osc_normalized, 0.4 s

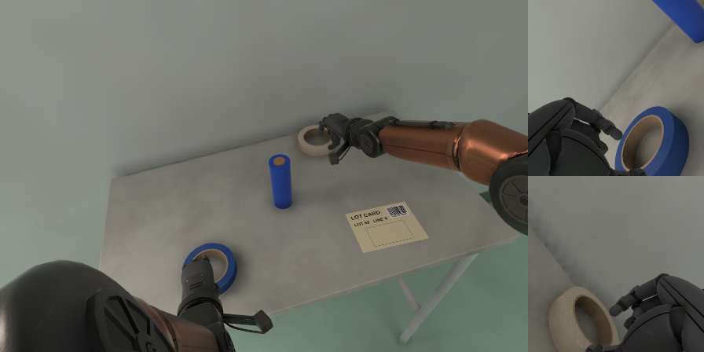R 792 -63 64, 42 7 -90, 89 14 43, 23, tips 12 15 105, 12 64 105, 6 37 62, -8 34 55. L 489 295 64, 37 3 -93, -92 -8 -38, 23, tips 13 -14 104, 13 -64 105, 5 -36 63, -8 -34 56. Camera 206 206 599, 69 -10 -72, -25 -96 -10

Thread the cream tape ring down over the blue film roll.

[0.044, -0.032, -0.023, 0.002, -0.008, -0.023, 0.43, 0.000, 0.000, 0.000, 0.000, 0.000, 0.000, 0.000, 0.000, 0.000, 0.000, 0.000, 0.000, 0.000, 0.000, 0.000, 0.000, 0.000, 0.000, 0.42, 0.000, 0.000, 0.000, 0.000, 0.000, 0.000, 0.000, 0.000, 0.000, 0.000, 0.000, 0.000]
